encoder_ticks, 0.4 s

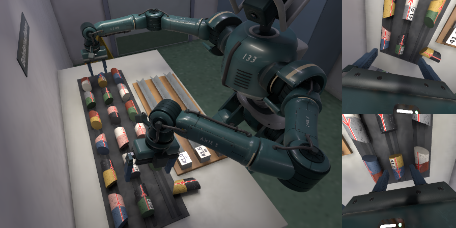R joints 93 47 -95 49 -87 89 -88, 580 -449 78, 1 0 -100, 100 1 1, 56. L joints 100 47 -88 93 86 -88 -44, 548 240 163, 27 -1 -96, -96 -1 -27, 110. Torso joints 305. Base. Camera 623 591 732, -27 -66 -70, -92 39 -1
3110,2580,966,2606,1063,3058,1042,56,3182,2583,1048,3102,3027,1051,1547,110,305,0,0,2048

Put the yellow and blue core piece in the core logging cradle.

3073,2588,965,2610,1064,3025,1047,56,3182,2582,1048,3101,3027,1051,1546,110,305,0,0,2048
